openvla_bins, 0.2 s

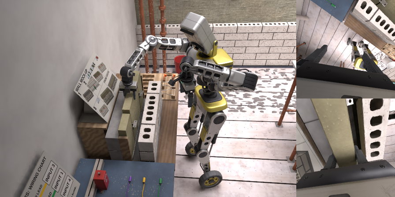R -120 -8 1745, 8 75 66, 99 2 -14, 50. L 197 -5 1356, 8 74 66, -23 -63 74, 110. Base. Camera 1470, -8 -74 -66

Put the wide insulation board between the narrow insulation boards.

129 131 131 128 128 128 92 128 128 128 128 128 128 255 128 128 128
